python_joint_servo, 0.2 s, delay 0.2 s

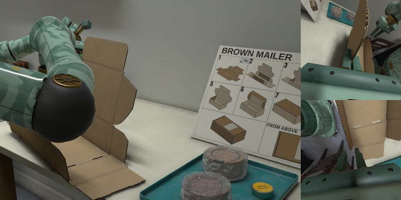R joints 79 39 -71 127 126 -131 32, 397 -139 900, 1 0 -100, 99 15 1, 24. L joints 61 41 -34 86 140 -97 -13, 555 164 978, 0 -87 -48, -95 -15 27, 3. Torso joints 255. Base. Camera 220 -890 1196, 46 84 -28, 88 -47 0
right.servo_j([1.385, 0.676, -1.236, 2.209, 2.201, -2.282, 0.565])
right.gripper.move(0.024)
left.servo_j([1.060, 0.715, -0.591, 1.501, 2.448, -1.700, -0.219])
left.gripper.move(0.003)
torso.move(0.255)
base.move(0.000, 0.000, 0.000)

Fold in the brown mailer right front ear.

right.servo_j([1.219, 0.711, -1.199, 2.302, 1.942, -2.259, 0.524])
left.servo_j([1.060, 0.714, -0.591, 1.499, 2.450, -1.701, -0.220])
left.gripper.move(0.000)
